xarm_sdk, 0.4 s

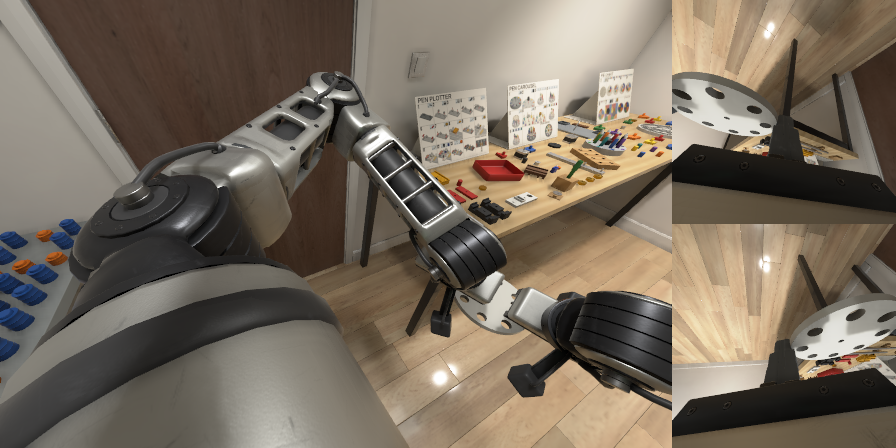R 447 35 904, 54 14 -83, -26 96 0, 0. L 407 169 904, 53 16 -83, -28 96 1, 0. Base. Head 58 42. Camera 84 71 1272, 39 63 -67, 85 -53 0
right.set_servo_cartesian([446.6, 35.1, 904.4, -179.8, 34.1, -164.6])
right.set_gripper_position(0)
left.set_servo_cartesian([406.9, 169.0, 904.2, 179.5, 34.0, -164.0])
left.set_gripper_position(0)
base.move(0.0, 0.0, 0.0)
head.move(58.1, 41.9)

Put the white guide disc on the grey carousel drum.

right.set_servo_cartesian([445.6, 37.3, 904.8, -180.2, 34.1, -164.5])
right.set_gripper_position(3)
left.set_servo_cartesian([407.8, 167.0, 904.7, 180.0, 34.0, -164.0])
left.set_gripper_position(3)
base.move(15.4, 0.0, -0.3)
head.move(58.0, 42.0)
